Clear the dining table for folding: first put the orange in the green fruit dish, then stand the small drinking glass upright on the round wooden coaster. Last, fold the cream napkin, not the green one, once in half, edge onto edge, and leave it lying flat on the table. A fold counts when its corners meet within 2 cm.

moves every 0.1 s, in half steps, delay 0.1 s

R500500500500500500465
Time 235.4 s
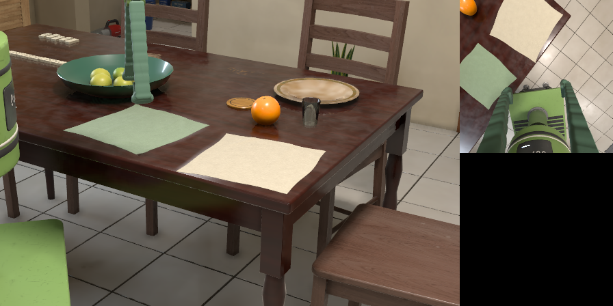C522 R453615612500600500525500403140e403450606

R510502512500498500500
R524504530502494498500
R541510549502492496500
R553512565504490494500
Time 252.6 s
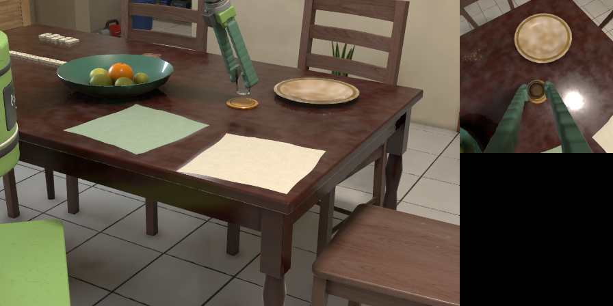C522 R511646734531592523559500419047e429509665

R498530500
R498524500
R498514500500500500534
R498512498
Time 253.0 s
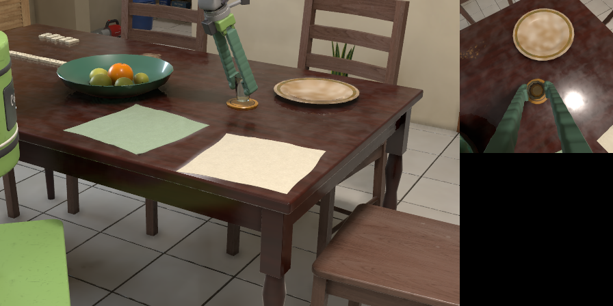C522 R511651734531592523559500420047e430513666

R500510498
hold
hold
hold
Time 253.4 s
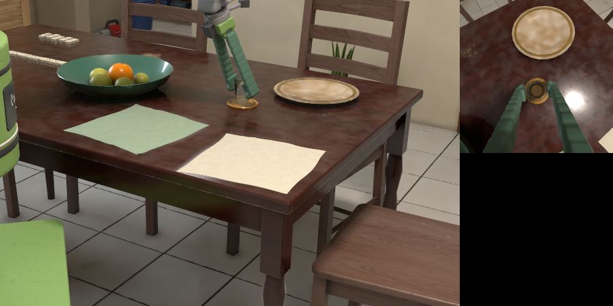C522 R511652734531592523559500420076e430513666

hold
hold
R494478496
R486454490
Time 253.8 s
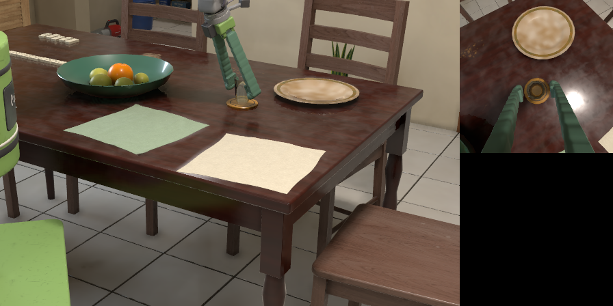C522 R510651734531592523559500419081e430511665

R478432478
R479426464498498502460
R493446438496494504460
R507476412492490506460
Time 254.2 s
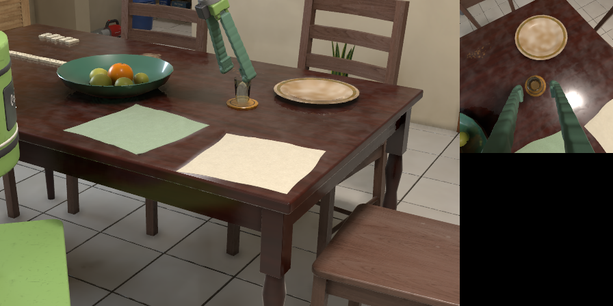C522 R507636723530593523562499421081e426496659

R515496398492490508500
R519502396492490508460
R519504398492488506461
R519506398490488506500
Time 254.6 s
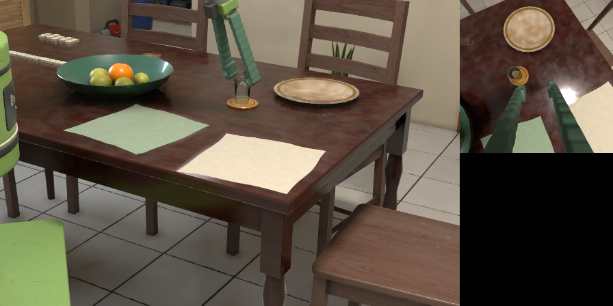C522 R511636700524595520569498427051e432491648

R519506396490490508500
R521504396492490506500
R521504396492490506500
R519504396490488506500
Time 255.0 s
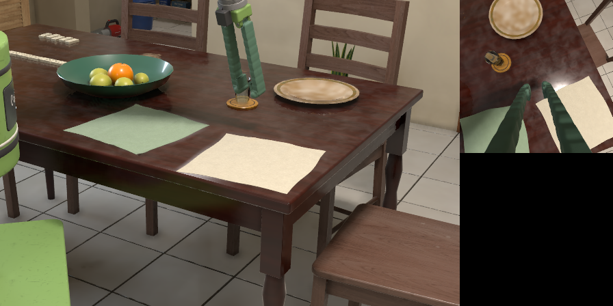C522 R515637677518597517575498433034e437489636

R519504398490488506500
R519504398492490506500
R519504396492490506500
R519504396490490506500
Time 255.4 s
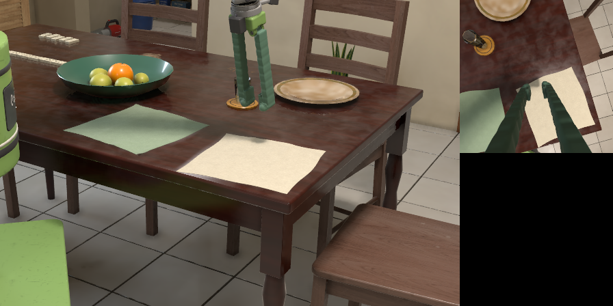C522 R519638656513598513580498439034e441490625

R519506398490490506500
R519506398492488506500
R521504398492488506500
R519504396490490506500
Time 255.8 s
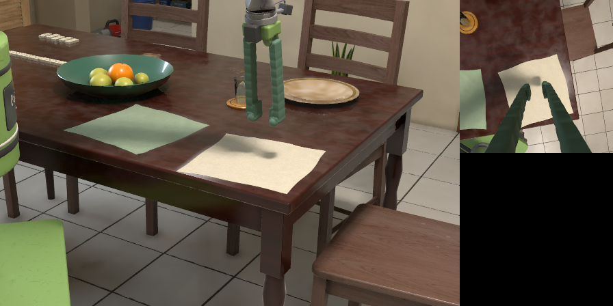C522 R523639634507599509585499447034e446493614

R519504398490490504500
R519506398492490504500
R519506396492488506500
R519508400492488506500
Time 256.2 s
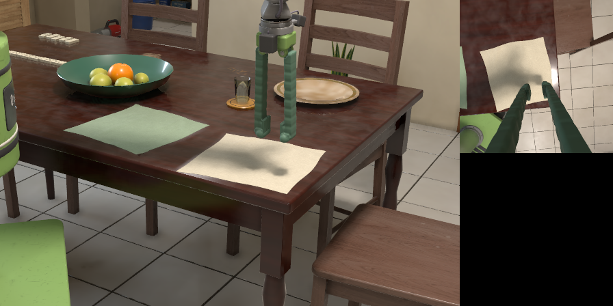C522 R527640610502600504589500454034e449498604

R515524416492492504500
R513540434
R509542456496498500500
R504534474
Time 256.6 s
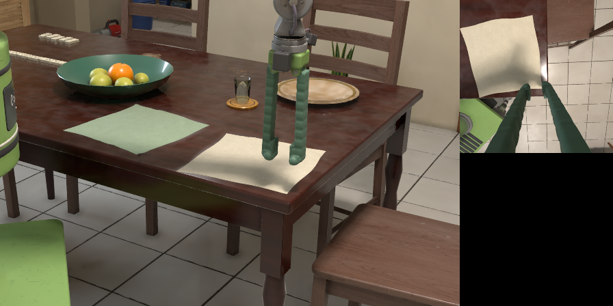C522 R530648595499600501591501459034e453506597

R502518490
R500508498
hold
hold
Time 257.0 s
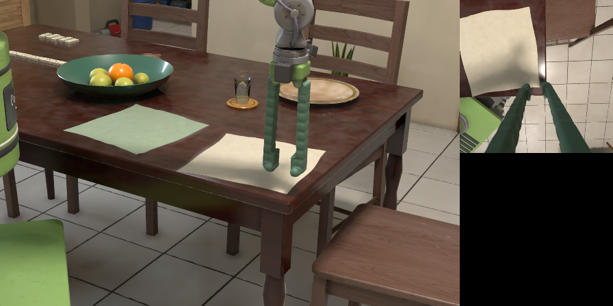C522 R530650594500600500591500458034e454508596

R504522500
R506542500500498500500
R504546500
R504536500
